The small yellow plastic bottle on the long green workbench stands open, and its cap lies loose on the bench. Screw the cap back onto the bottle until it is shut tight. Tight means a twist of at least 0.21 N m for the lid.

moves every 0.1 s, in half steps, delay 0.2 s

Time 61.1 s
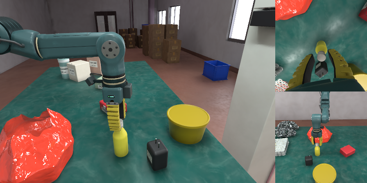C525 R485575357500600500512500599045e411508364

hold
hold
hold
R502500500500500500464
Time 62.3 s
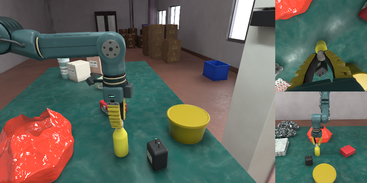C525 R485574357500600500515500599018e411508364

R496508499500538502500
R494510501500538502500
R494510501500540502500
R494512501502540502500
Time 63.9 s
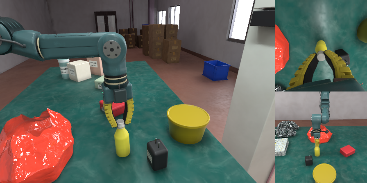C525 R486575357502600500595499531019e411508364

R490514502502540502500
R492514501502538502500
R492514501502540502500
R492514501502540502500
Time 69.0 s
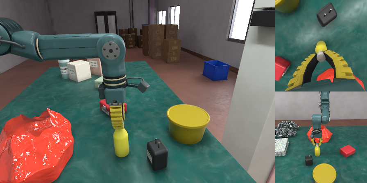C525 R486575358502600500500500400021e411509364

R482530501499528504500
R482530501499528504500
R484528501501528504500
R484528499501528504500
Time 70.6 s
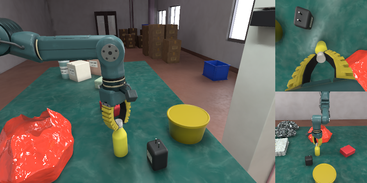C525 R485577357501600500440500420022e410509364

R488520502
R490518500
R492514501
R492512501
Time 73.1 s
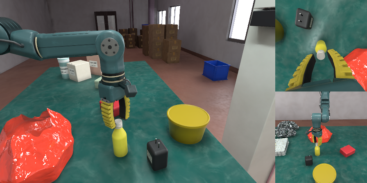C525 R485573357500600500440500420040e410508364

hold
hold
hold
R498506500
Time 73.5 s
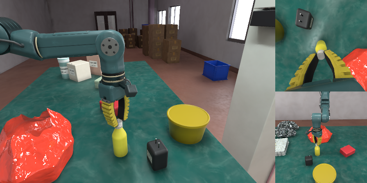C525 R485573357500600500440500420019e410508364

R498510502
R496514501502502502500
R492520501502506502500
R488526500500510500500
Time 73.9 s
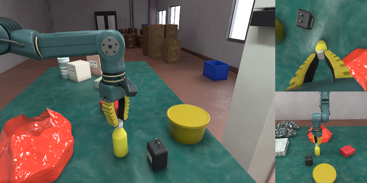C525 R485573357501600500440500420017e410508364

R486532502500516502500
R486536500501520504500
R486538500502522502500
R484538499500526502500
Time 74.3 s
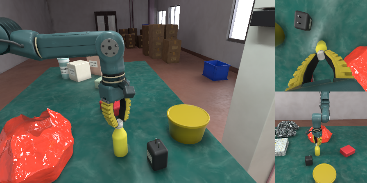C525 R485574358501600500433501426021e410508364

R482540499499528504500
R484540499501528504500
R484538499501530504500
R484534499501530504500
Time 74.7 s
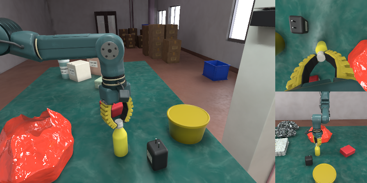C525 R485576357502600500421501439025e410509364

R486532500499530504500
R486530500499530504500
R486528500501528504500
R486528500501526504500
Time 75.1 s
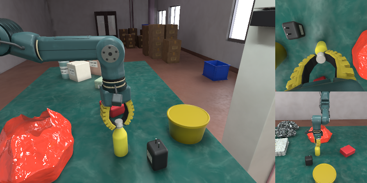C525 R485577358501600500410501457025e410509364

R486526500500522502500
R486524500500516502500
hold
hold
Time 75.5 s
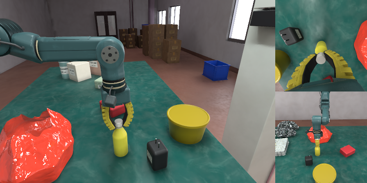C525 R485578358502600500404502473022e410509364

hold
R488522500
R488520500
R490518500
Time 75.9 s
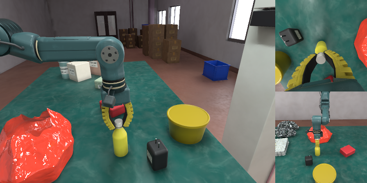C525 R485578358502600500403502475021e410509364

R492514499
R492512499
R494508501
R496506501
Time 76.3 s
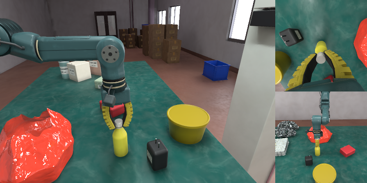C525 R485577358501600500403501475020e410509364

R498504502
R500502500
R502502500500502500526
hold
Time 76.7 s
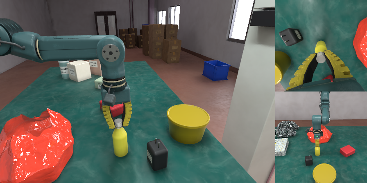C525 R485577358500600500403500475018e411509364

R500502500500500500500
hold
hold
hold
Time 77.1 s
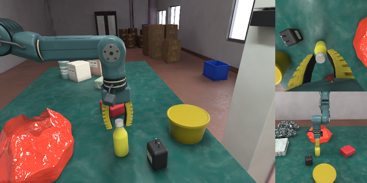C525 R485577358500600500403500476041e411509364

R500500500500498500500
R500494500500492500500
R502488500500484500500
R500482500500474500500
R500478500500468500500
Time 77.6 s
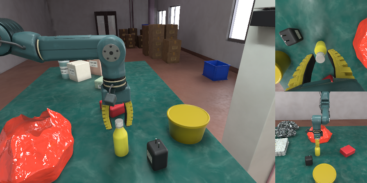C525 R485576358500600500404500473041e411509364

R500478500500464500500
R500480500500460500500
R500490500500450500500
R500498500500436502500
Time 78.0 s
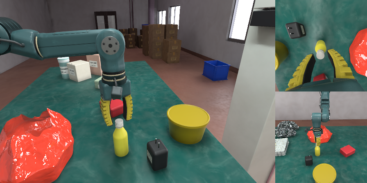C525 R485572358500600500412500452041e410508364

R500502500500424502500
R500502500500414500500
R500500500500410500500
R500500500500410500500
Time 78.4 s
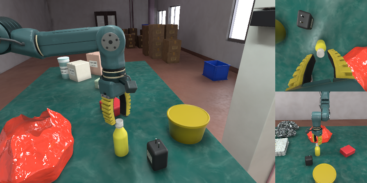C525 R485570358500600500445500417041e411508364

R500500500500416500500
R498502500500422500500
R500500500500436500500
R500500500500450500500
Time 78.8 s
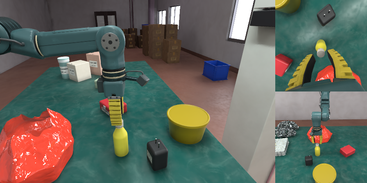C525 R485570358500600500509500400041e411508364

R500500500500464500500
R498500500500478500500
R500500500500490500500
hold
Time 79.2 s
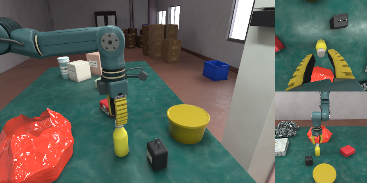C525 R485570358500600500547500412041e410508364

hold
R498500500500500500500
hold
hold
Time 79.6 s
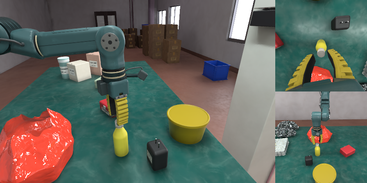C525 R485570358500600500551500414041e410508364

R504500501500500500487
R506502499500500500460
hold
R500500500
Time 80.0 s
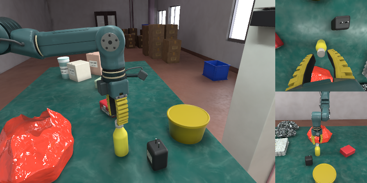C525 R485570358500600500552500414036e410508364

hold
hold
hold
hold
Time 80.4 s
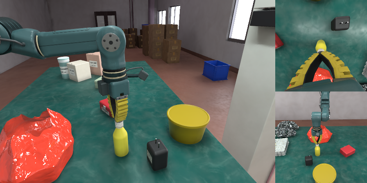C525 R485571358500600500551500414000e411508364

R500502500
R500504500
R500506500
R500508500
R500508500
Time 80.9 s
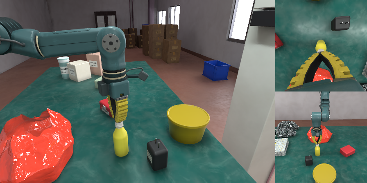C525 R485571358500600500551500414000e411508364

R500506500
R498506502
R496508501
R494510501
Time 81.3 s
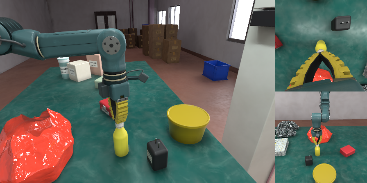C525 R486572358500600500551500414000e411508364

hold
R494512499
hold
hold
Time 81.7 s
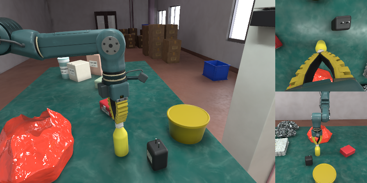C525 R485572358501600500551500414000e411508364

hold
R494514501
R493518503
R491524503500504502500
R490528500500508502500
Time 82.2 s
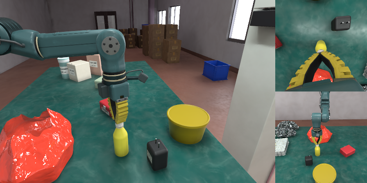C525 R486573358501600500551499414000e411508364

R488530500502512502500
R486532502502518502500
R486534502500522502500
R486532502500522502500
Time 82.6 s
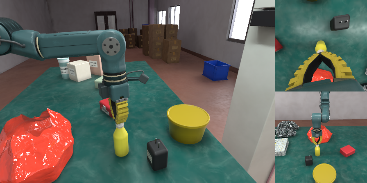C525 R486573358501600500545499411000e411509364

R486532502501524504500
R486532502501524504500
R486530502502524502500
R484530501502524502500
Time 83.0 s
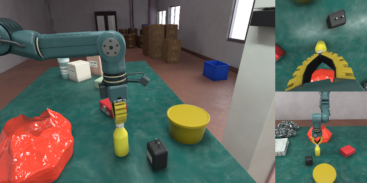C525 R486574358501600500530499405000e411509364

R486528502500524502500
R486528502499520504500
R486528500501512504500
hold
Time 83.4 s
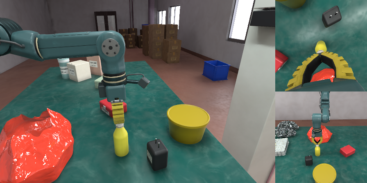C525 R486574358501600499514499401000e410509364

hold
R486528502500502502500
hold
hold
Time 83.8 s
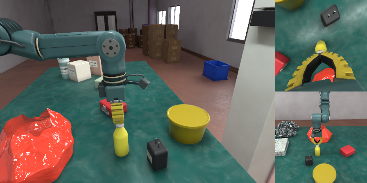C525 R486574358501600500511500401000e411509364

R486532500499502504500
R484536499499504504500
R482540501502510502500
R480544501502514502500
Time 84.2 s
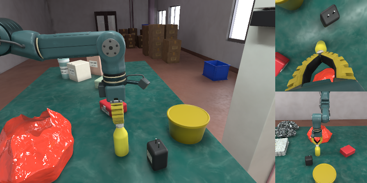C525 R486574358501600500510499400000e410509364

R478546501499516504500
R478550501499520504500
R476550500501522504500
R476550500501524504500
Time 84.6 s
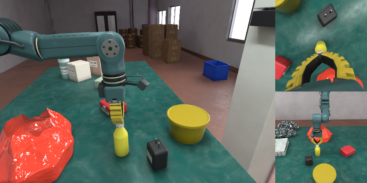C525 R486574358502600499501499400000e410509364

R498500502500496500500
hold
hold
R496514499
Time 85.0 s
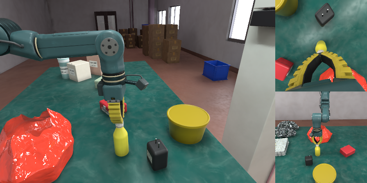C525 R486573358502600500497500400000e410509364

hold
R496512499
R494508499
R496504499
